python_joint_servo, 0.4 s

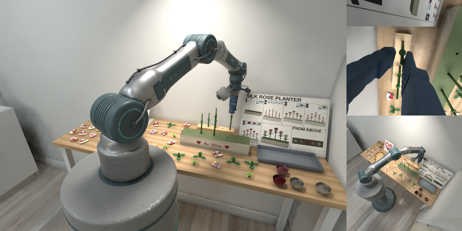R joints 27 61 54 0 65 -104, 681 -339 164, -1 0 -100, -97 23 1, 17. Torso joints 255. Base. Camera -380 -281 600, 87 25 -41, 27 -96 -2
arm.servo_j([0.480, 1.073, 0.941, 0.000, 1.131, -1.821])
arm.gripper.move(0.017)
torso.move(0.255)
base.move(0.000, 0.000, 0.000)

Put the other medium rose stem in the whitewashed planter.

arm.servo_j([0.479, 1.095, 0.945, -0.004, 1.097, -1.818])
arm.gripper.move(0.010)
